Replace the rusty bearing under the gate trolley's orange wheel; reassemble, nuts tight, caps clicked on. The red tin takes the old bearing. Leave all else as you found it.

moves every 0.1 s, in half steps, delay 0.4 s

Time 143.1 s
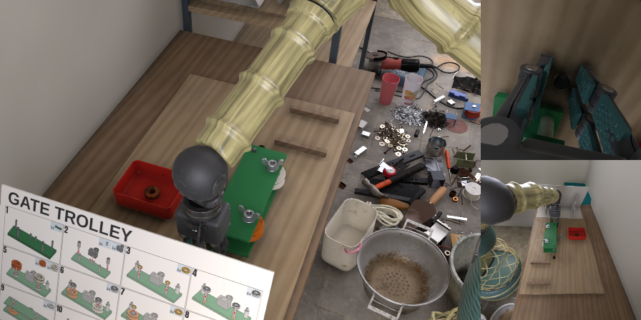C545 R487709392500600500406500534031e562607475

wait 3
R500486498
R500468498
R500444500e515480503
R500430502e520476507
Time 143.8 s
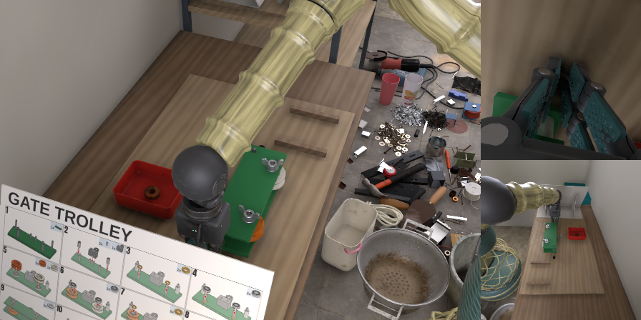C545 R487709392500600500406500534013e562608475

R504436509
R510448521
R518456541
R525458558e542484549
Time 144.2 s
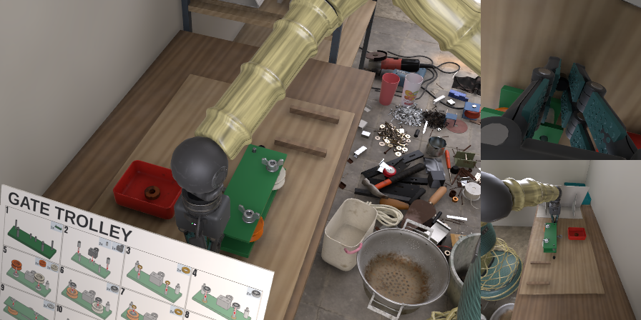C545 R487701392500600500406499534013e565603476

R522468553
R514482534
R504492513
hold
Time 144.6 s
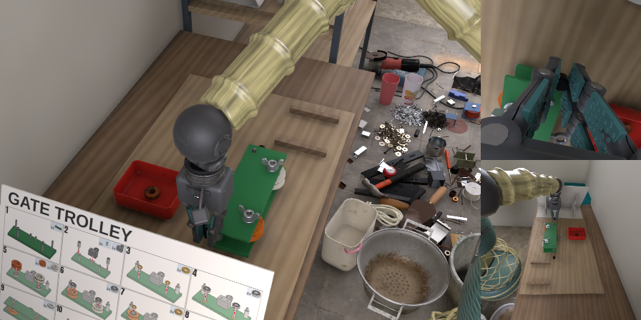C545 R489690397500600500406500534013e570599479

hold
hold
R500512500
R500524502
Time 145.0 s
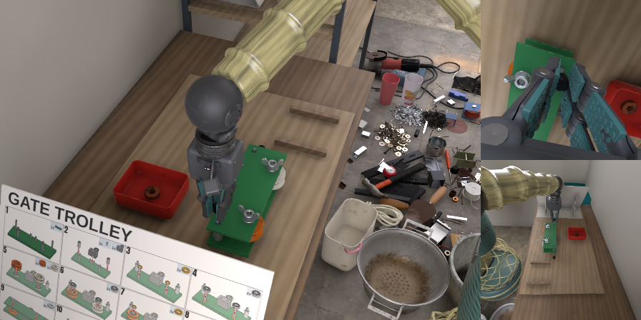C545 R492685405500600500406500534013e576597486

R500534502
R502536500
R502530500e491516506
R500522500
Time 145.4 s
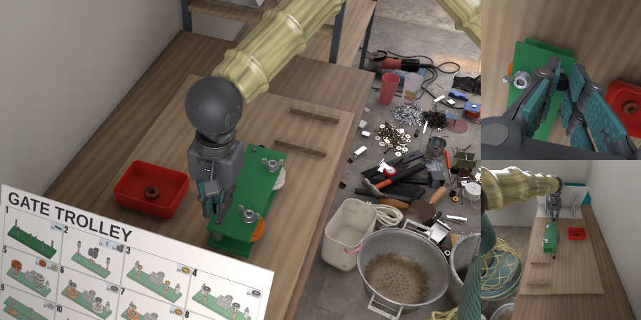C545 R492688405500600500406500534013e575598486

R500522500
R502526500
R502524502
R502514502
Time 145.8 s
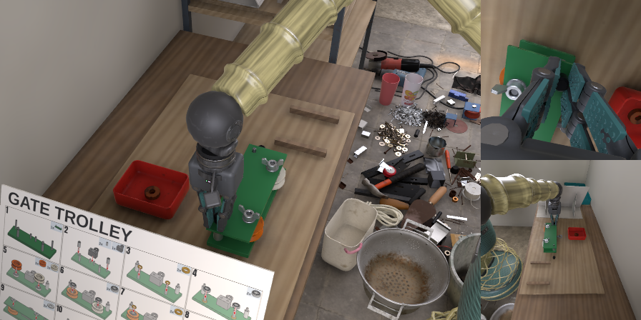C545 R492694405499600500406499534013e573600487

hold
hold
R502510502
R502504502
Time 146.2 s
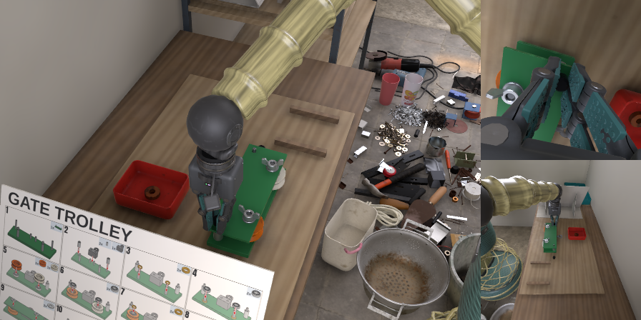C545 R492695405499600500406499534013e573601486

R502500502
R502496502
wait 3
R502498500
R500500500500500498512
hold
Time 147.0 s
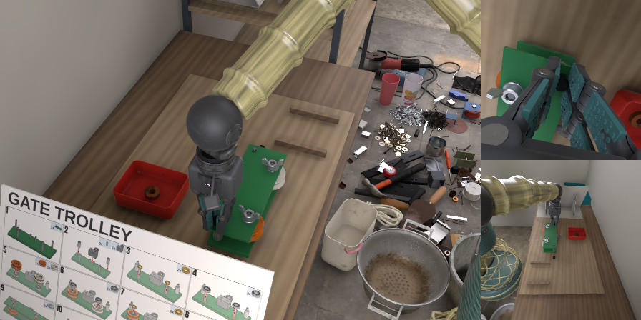C545 R492695405499600500406499534013e573600486

hold
hold
R500498500
R500486500
R500472502
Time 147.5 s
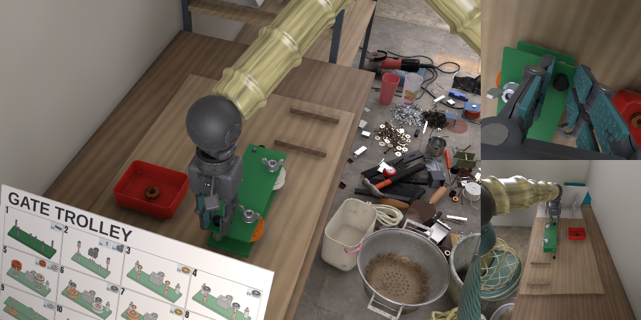C545 R492695405500600500406500534025e573601486

R504456513e519488513
R511450528500500500503
R521456557
R529464582e560490560
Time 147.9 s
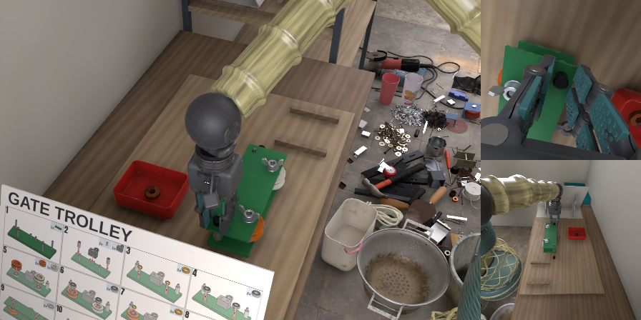C545 R492692406500600500406500533025e574599486

R534474595e566500569
R537484599500500500503e565502567
R534494597e565506563
R536500597e564510561
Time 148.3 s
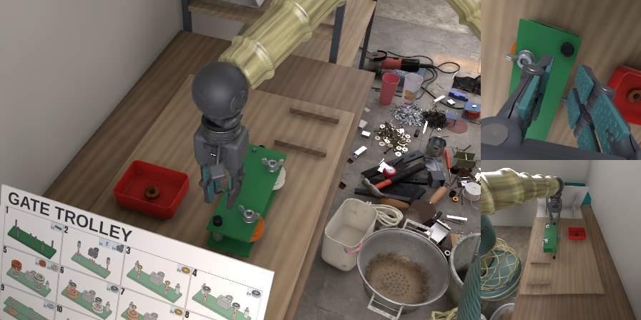C545 R496683417500600500406500534028e583596495

R534510597e562516560
R534516597502500498504e561520558
R533528592e556526553
R532540586500500500500e552528549
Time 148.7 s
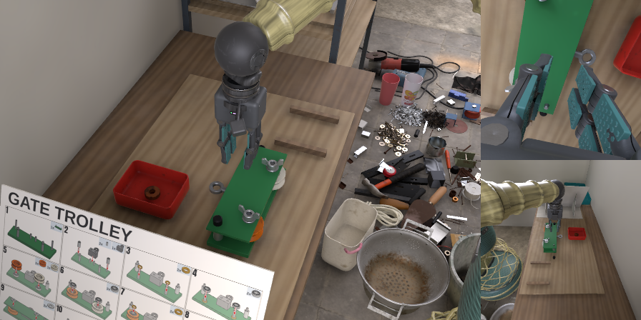C545 R504681439499600500406500533031e598598510

R526556573e538532542
R520564553e522532531
R509556529e505526517
R504536511502500500503e497516507
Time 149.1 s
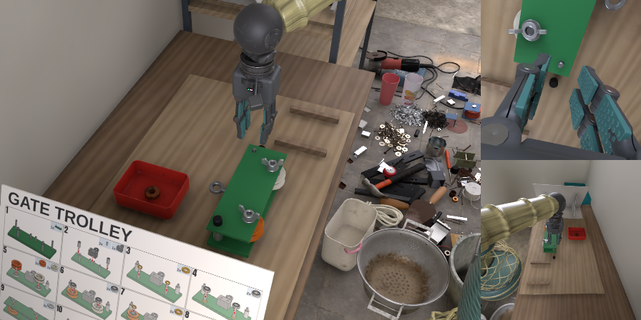C545 R511687459500600499406500534035e611603522

R502518500502500500503
hold
hold
hold
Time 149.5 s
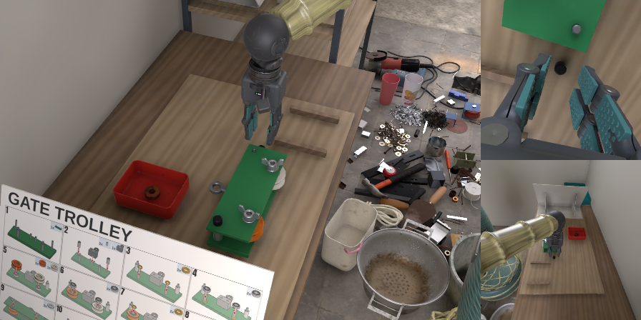C545 R514699467500600500406500534037e614609527

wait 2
R500508500500500500497
R500520502500500500493
R500534502
R500540500
R502536500
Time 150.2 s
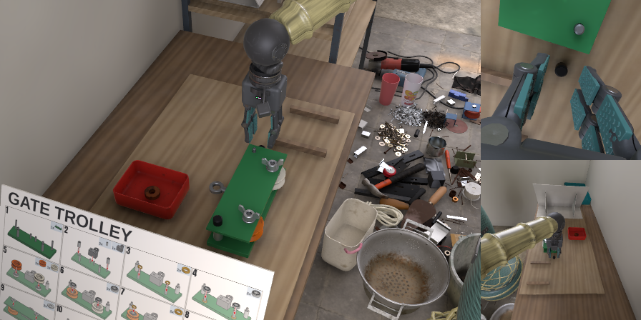C545 R514699467500600500406500534038e613609527

R500524500e495516507
R500512500e497512507
hold
hold
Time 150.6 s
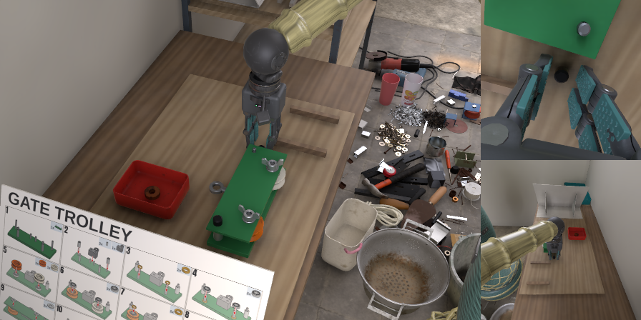C545 R514707467500600500406500534031e611612527

hold
R500498500500500500469
hold
hold
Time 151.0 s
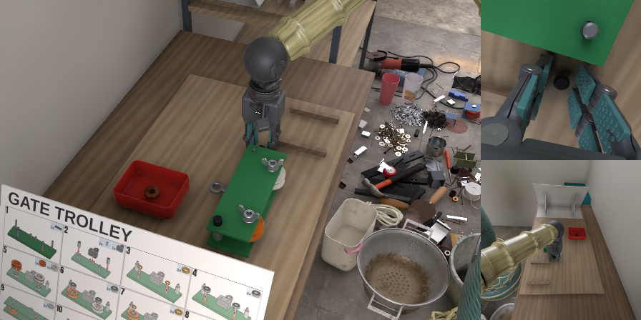C545 R514709467500600500406500534031e611613528

hold
hold
hold
R500490500
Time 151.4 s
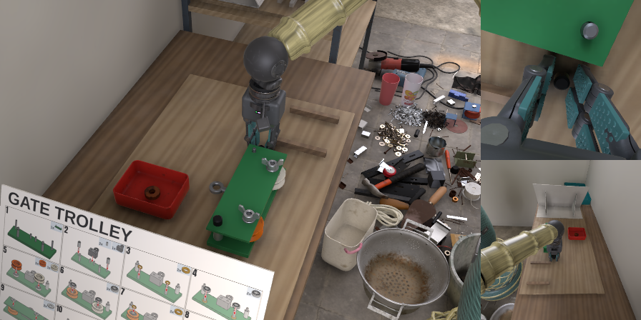C545 R514709467500600500406500534014e611613528

R500476498
R499454496
R497436492e513476492
R492424479e503472485
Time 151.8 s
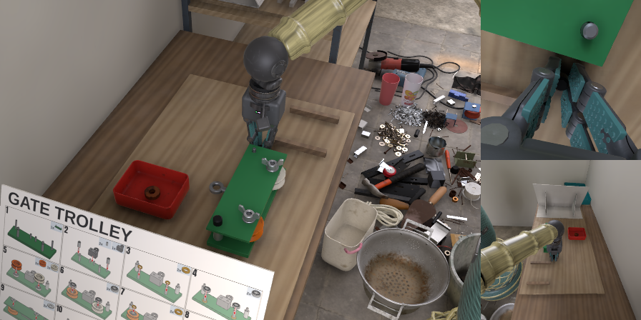C545 R514709467500600500406500534013e611613528

R488426466e492468477
R483440450
R480458445
R484476456
